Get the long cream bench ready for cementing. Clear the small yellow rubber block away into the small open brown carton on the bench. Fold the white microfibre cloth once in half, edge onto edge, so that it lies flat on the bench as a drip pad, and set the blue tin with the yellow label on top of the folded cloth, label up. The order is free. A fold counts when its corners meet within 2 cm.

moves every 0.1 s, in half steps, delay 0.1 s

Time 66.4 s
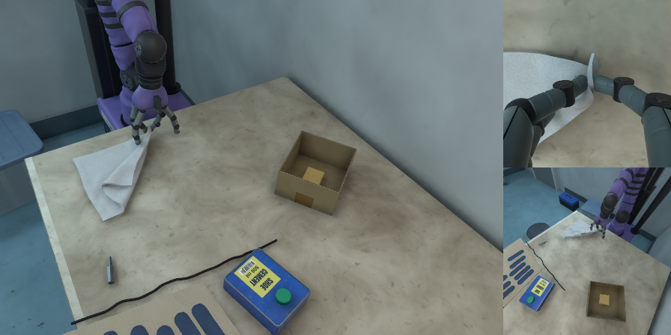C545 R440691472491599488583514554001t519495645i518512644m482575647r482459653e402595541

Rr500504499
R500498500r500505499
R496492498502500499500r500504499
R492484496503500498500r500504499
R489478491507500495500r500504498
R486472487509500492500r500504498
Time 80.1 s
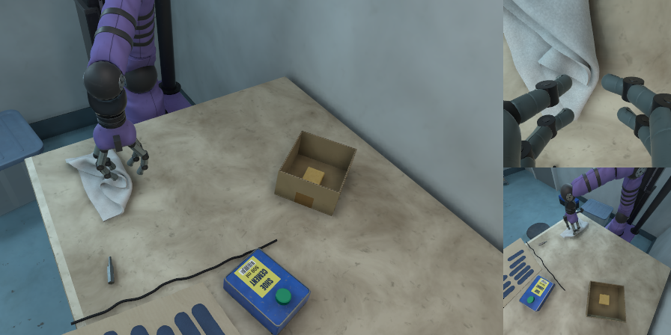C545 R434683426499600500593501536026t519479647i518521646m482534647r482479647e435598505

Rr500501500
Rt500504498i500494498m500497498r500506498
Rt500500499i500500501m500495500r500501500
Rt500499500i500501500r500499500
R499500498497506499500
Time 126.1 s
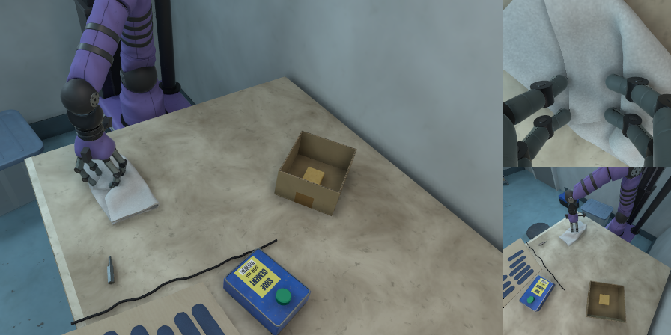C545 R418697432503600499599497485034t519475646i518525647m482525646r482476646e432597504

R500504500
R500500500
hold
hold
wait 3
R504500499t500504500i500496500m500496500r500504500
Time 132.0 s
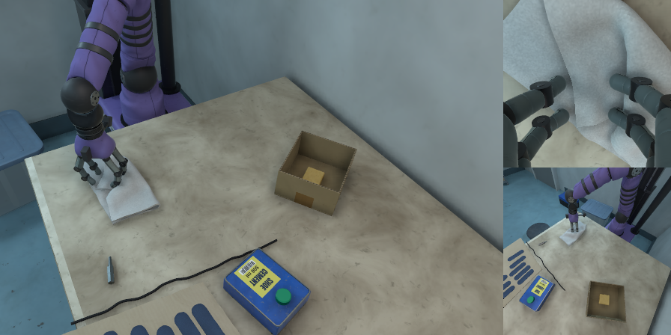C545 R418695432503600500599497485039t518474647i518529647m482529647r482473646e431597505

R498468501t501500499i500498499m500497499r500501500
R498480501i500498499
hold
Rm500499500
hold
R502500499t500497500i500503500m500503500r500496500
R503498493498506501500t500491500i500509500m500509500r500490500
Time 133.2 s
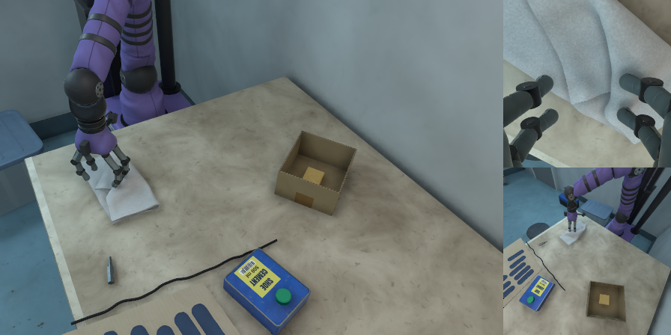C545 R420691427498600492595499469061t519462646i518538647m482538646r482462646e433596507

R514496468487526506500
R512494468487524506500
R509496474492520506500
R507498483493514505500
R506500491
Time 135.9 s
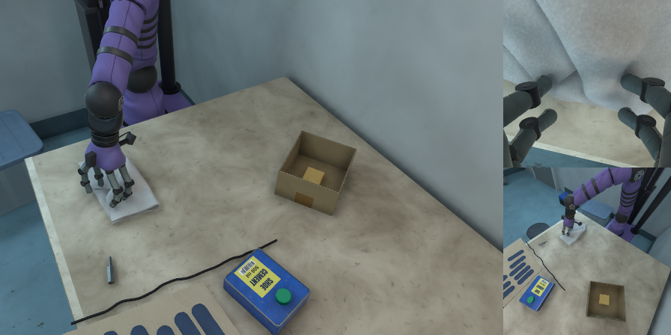C545 R423696417489598482585500448061t519461646i518539646m482539646r482461646e438599503

R500502500
R500502500
R502502499
R503502501
R501502502
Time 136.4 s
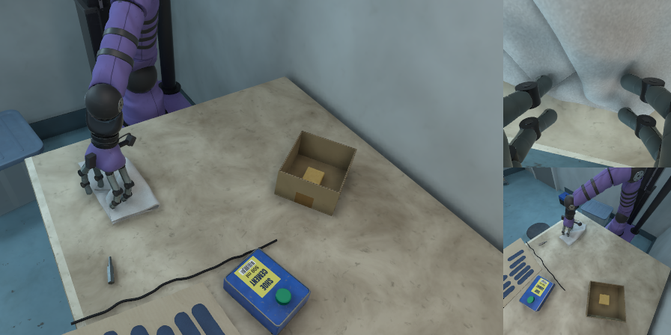C545 R423696417489598482585500448061t519461646i518539646m482539646r482461646e438599503

R499502503
hold
R500502500
hold
R498502501
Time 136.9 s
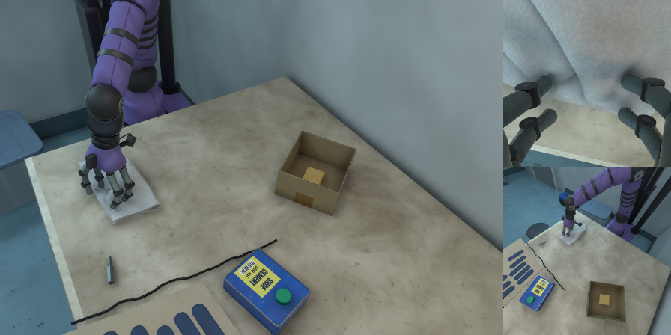C545 R423697417489598482585500448061t519461646i518539646m482539646r482461646e438599503

R498502501t499500501i500501500
R498504501
Rt499499501
R500500500
hold
R500500500t500499500
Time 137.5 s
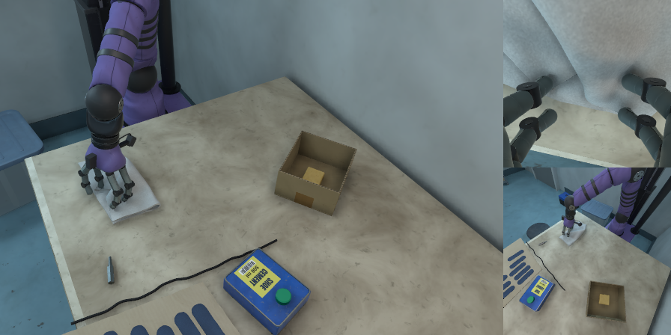C545 R423697418489598482585500447062t518461646i518539646m482539646r482461646e438599503

hold
hold
Rt501499499
Ri500499500
R500502500t501499500i500499501
hold
R500502500
hold
R500504500
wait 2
R498502501t500497500i500503500m500503500r500497500
R492502503t500490500i500510499m500509500r500491500
R486504507t500482499i500517499m500514500r500486500
R484502509t500482499i500518499
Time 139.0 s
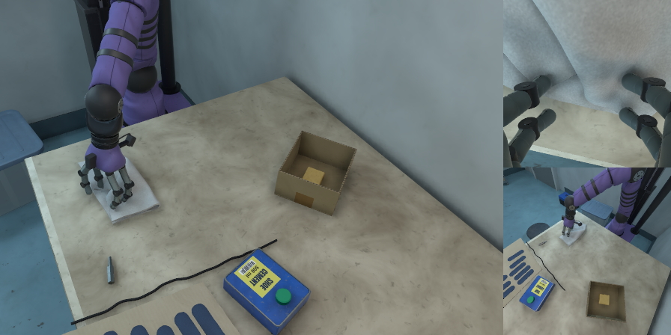C545 R422697418489598482585500448071t519456647i518543647m482543647r482456647e438599503

R487502506t500484499i500516499
R493502505i500512499
R497502502
Rt500497500
Rt500499500i500501500
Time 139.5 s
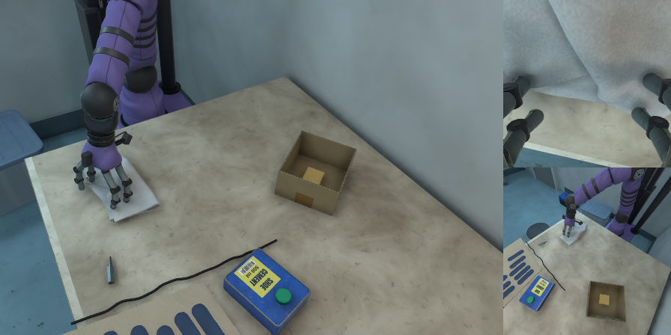C545 R420697419489598482585500448102t519441646i518559646m482553646r482447646e437598504

Rt499500500i500499500
Rt500506500i500495501m500494500r500506500
Rt500513501i500485502m500486500r500514500
R499502498t500518500i500477501m500478499r500522499
Rt500516500i500479500
Rt500510500i500487500m500491500r500509500
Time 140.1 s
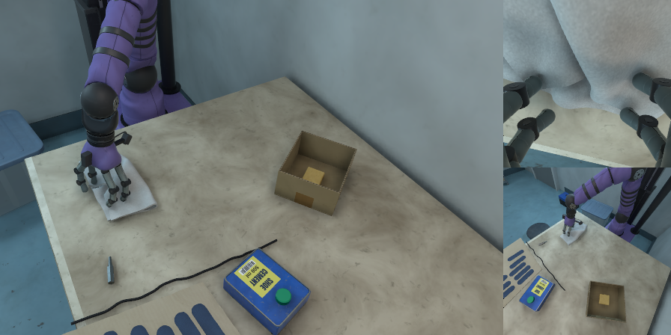C545 R420697419489598482585500448070t518457646i518542647m482534646r482466646e437598504

Rt500506500i500494499m500498500r500502500
hold
Rt500506500i500496500m500498500r500502500
Ri500497500m500499500r500501500
Ri500498500
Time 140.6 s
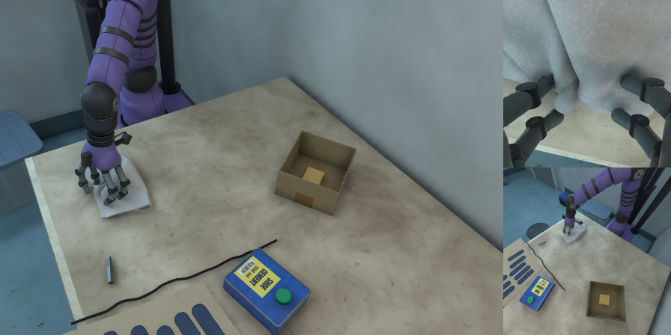C545 R420697419489598482585500448058t518463646i518538646m482531646r482469646e437598504

Ri500498500
hold
Rt500491500i500509500
Rt500480500i500518500
Rt500484501
Rt500488501i500514500
Rt500492501i500510500
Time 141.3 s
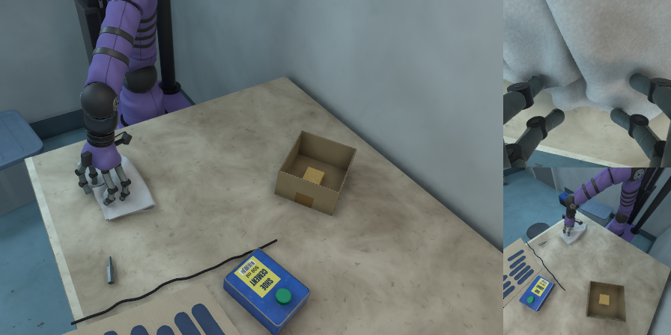C545 R420697419489598482585500448083t518450647i518550646m482531646r482469646e437598504

Rt500492501i500508500
Rt500492500i500508500
Rt500491500i500507500
Rt501491500
Rt501491499
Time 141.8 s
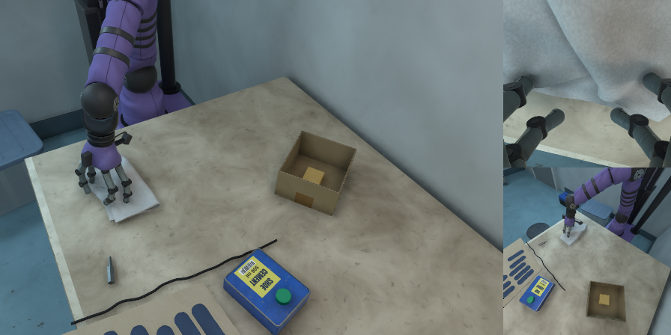C545 R420697419489598483585500447102t518442648i518560647m482531646r482469646e437598504

Rt501490498
Rt500489498
hold
hold
hold
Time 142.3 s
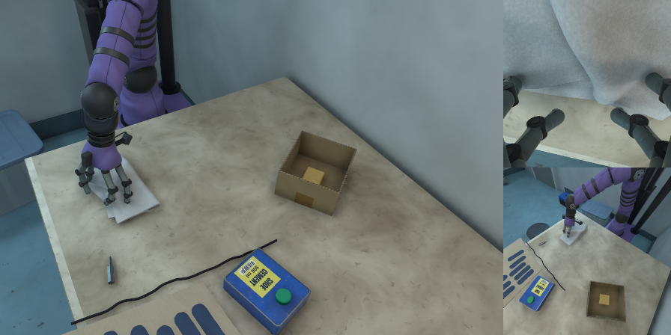C545 R420697419489598483585500447116t518430647i518562647m482531646r482469646e437598504

hold
hold
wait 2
R500492500
R497480499
R497470499
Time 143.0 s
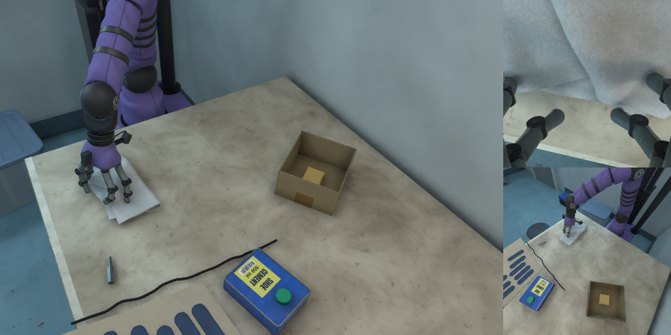C545 R420695419489598482585500447120t518427647i518563647m482531646r482469646e436598505

R497466499t500499500
R499476498
R500508500
hold
hold
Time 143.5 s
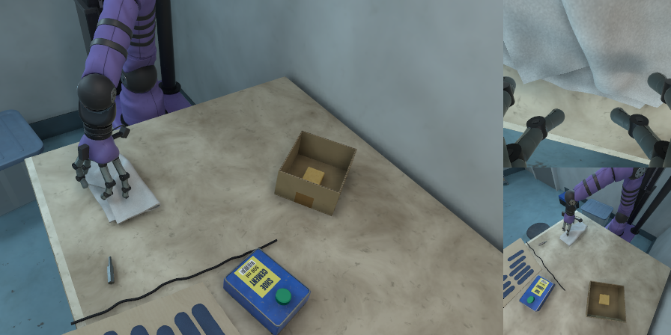C545 R419693419489598482585500448121t518426647i518564647m482531646r482469646e435597506

R500498500
hold
R498500501500502500500t500512500i500496500m500501501r500499501
R496500505500510500500t500519500i500491500
R495498511500518500500t500521500i500488500
R490496517499526498500t500518499i500488500
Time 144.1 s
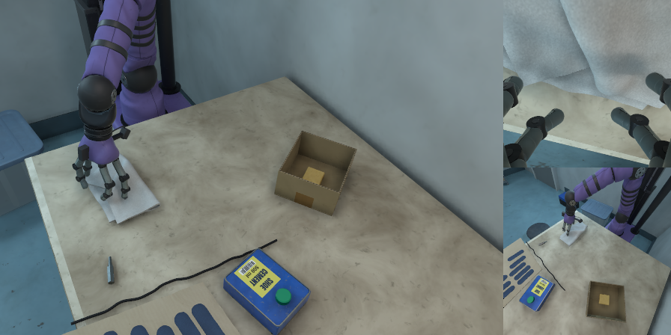C545 R419692420488598483582500443101t518441647i518558647m482532647r482468647e436597507

R483496521497532499500t500515500i500488500
R484496523497536499500t500513500i500488500
R486496522500536500500t500511500i500488500
R488498521500536500500t500510500i500488500
R486500519500534500500t500505500i500494500
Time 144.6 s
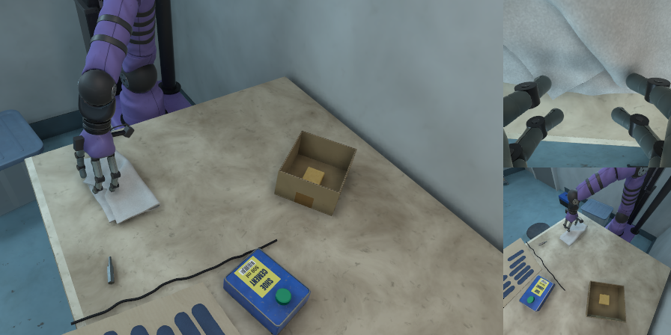C545 R415691426484598486560499420061t518463647i518540647m482532647r482468647e435596510

R485498520499534498500t500503500i500495500
R485498520499536498500i500496500
R486498519500536500500t500501500
R485498517500536500500
R484498519497536499500
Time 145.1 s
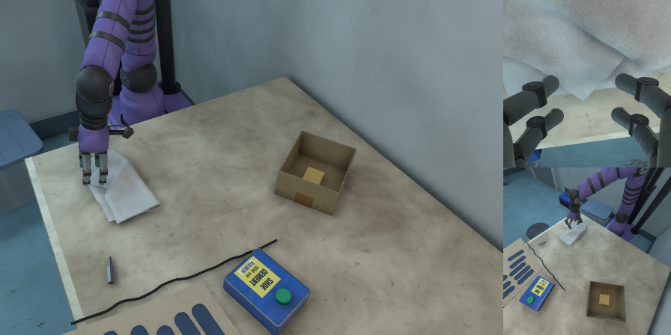C545 R411691431480598491530497405049t518467647i518533647m482532647r482468647e434595512

R486498519497534499500
R486498519500534500500
R486500519500536500500
R485500520499536498500
R485498520499532498500e503500505
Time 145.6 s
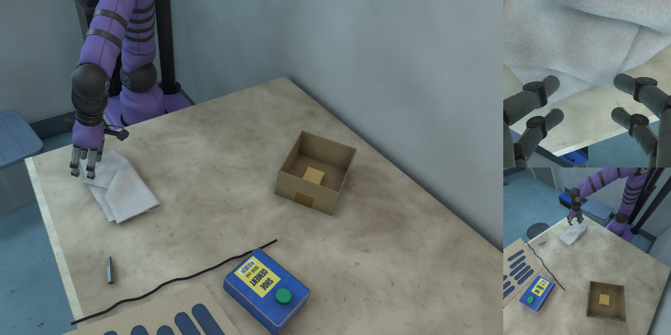C545 R407691436479598496499496400049t518468647i518532647m482532647r482468647e434595513

R489498515500526500500
R495498511500518500500
hold
R498500501
hold
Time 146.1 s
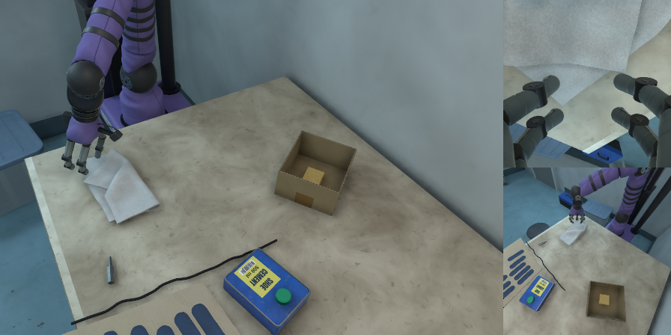C545 R405690440479598500478495403049t518468647i518532647m482532647r482468647e434595514

hold
R499502498500498500500
R498506497500496500500
R497510495500494500500
R497514495501492502500
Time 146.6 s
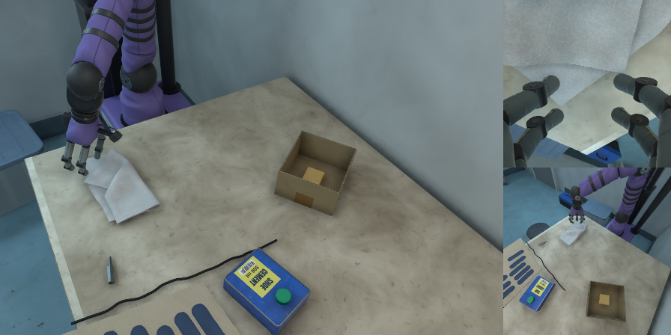C545 R404692439479598500480495402049t518468647i518532647m482532647r482468647e435595513

R495516493503490501500
R497514492502492499500
R495512493500494500500
R497510495500494500500
hold
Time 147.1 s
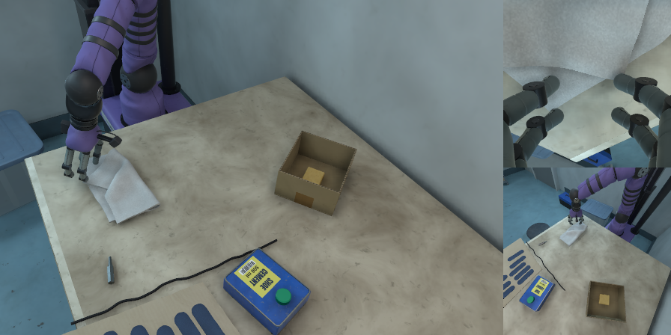C545 R403696437479598499488497401049t518468647i518532647m482532647r482468647e437597509

hold
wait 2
R500500500
R500502500
hold
R498502501
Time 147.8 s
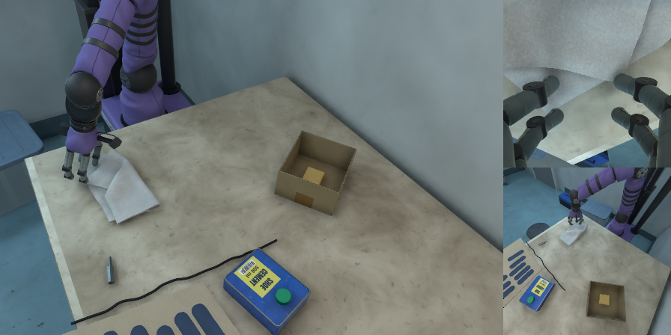C545 R403696437479598499488497401048t518468647i518532647m482532647r482468647e437597509

R498502501
R500502500
R500502500
R500504500
R500504500
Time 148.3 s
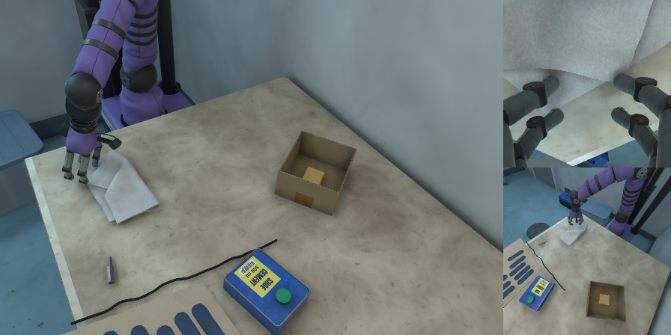C545 R403697437479598499488497401048t518468647i518532647m482532647r482468647e437597509

R500504500
R500504500
R500500500
hold
hold
Rt501501500
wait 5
R498502501
hold
Rt499500500
R500502500
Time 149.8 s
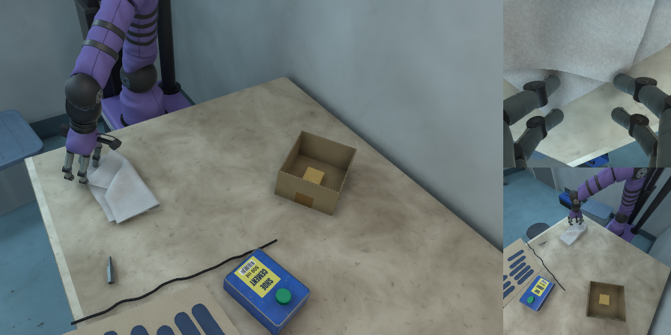C545 R403697437479598499488497401047t518469647i518532647m482532647r482468647e437597509

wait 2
R498502501500506500500
R496502501503512501500
R496502501504516499500t500499500
R497502502504516499500
R495500503503516501500
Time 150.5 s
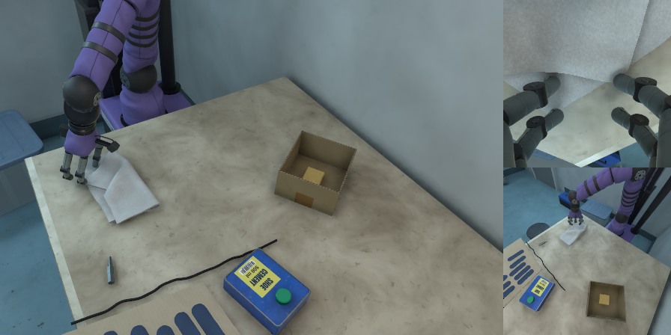C545 R402697438480598504478499402048t518468647i518532647m482532647r482468647e439598506

R495502503503516501500t501499500
R497502502504516499500
R497502502504514499500i500501500
R495502503502514499500
R492502503500516500500
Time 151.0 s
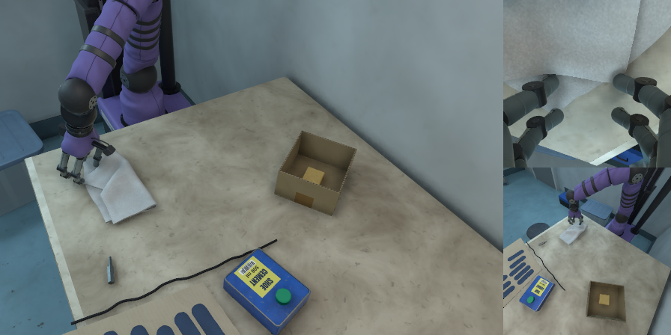C545 R402697438482598509465502406048t519467647i518531646m482532647r482468647e441599503

R493502505500516500500
R495502503500514500500
R497502502503510501500t500501500
Ri500502501
hold
